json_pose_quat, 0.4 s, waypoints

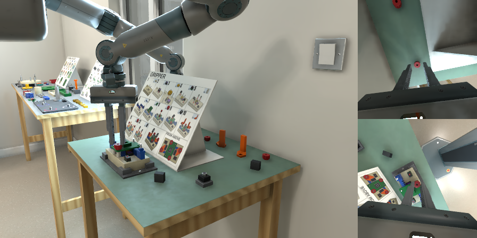R 298 -33 90, 0 0 -100, -81 58 0, 21. L 670 206 42, 0 0 -100, -100 7 0, 40. Base. Camera -1 -801 367, 55 80 -25, 83 -56 0
{"right": {"position": [0.298, -0.033, 0.090], "rotation": [0.000, -0.457, 0.890, 0.000], "gripper": 0.021}, "left": {"position": [0.670, 0.206, 0.042], "rotation": [0.002, 0.682, -0.731, -0.001], "gripper": 0.040}, "base": [0.000, 0.000, 0.000]}

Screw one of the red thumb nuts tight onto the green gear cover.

{"right": {"position": [0.298, -0.034, 0.091], "rotation": [0.000, -0.458, 0.889, 0.001], "gripper": 0.030}, "left": {"position": [0.670, 0.205, 0.043]}}
